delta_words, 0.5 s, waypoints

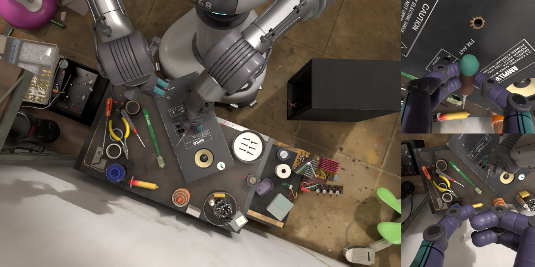R -103 610 141, 0 100 0, 93 0 -36, 0, tips 0 0 96, 8 7 72, -8 7 72. L -34 925 98, -15 96 -22, 83 0 -56, 8, tips 0 9 96, 8 -11 97, -8 -10 97. Camera 989, 0 100 8, 100 0 0

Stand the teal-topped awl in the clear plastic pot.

R right 0t500500500i500500500m500500500 L right 22 up 77 near 24 tipnear 3 ccw 31 tipleft 13 close 8t500486492i500514494m500513495
